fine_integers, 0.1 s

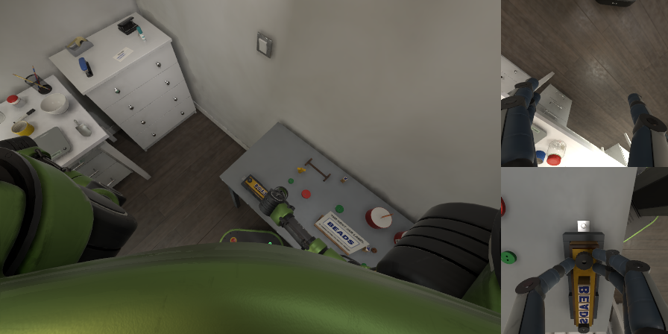R 315 -99 68, -1 0 -100, -83 55 1, 25, tips 0 -23 145, 12 20 146, -12 18 146. L 250 741 262, 0 0 -100, -100 0 0, 126, tips 0 75 145, 12 -74 147, -12 -74 147. Base. Camera 90 7 1029, 39 3 -92, 8 -100 0
31459,-9934,6803,14778,-27572,-89,2483,0,-2292,14482,1152,1964,14632,-1151,1838,14569,25044,74112,26220,22195,-22195,7,12610,0,7518,14543,1152,-7409,14653,-1151,-7409,14653,0,0,0

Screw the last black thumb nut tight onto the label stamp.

31488,-10079,6873,21966,-22399,-97,1912,0,-1992,14582,1152,1605,14631,-1151,1538,14668,25091,74139,26209,22205,-22206,3,12610,0,7520,14542,1152,-7410,14652,-1151,-7410,14652,4,-2,0
